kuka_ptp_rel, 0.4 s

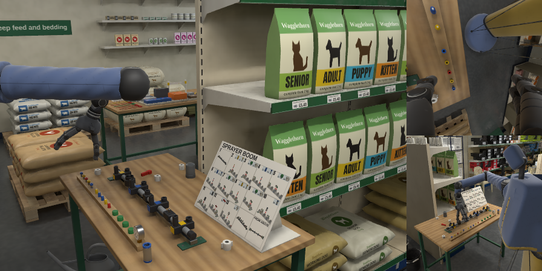R joints 84 78 -90 126 -73 20 13, 506 -361 1046, -15 44 -88, -55 71 45, 152, tips 0 -92 177, 15 90 178, -15 90 178. Torso joints 818. Base. Camera -946 -1317 1584, 93 23 -28, 24 -97 -1

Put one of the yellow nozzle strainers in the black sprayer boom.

PTP_REL {A1 4.45, A2 -5.16, A3 -6.82, A4 -0.04, A5 0.88, A6 -5.24, A7 0.80}
SET_torso({t1 16.7})
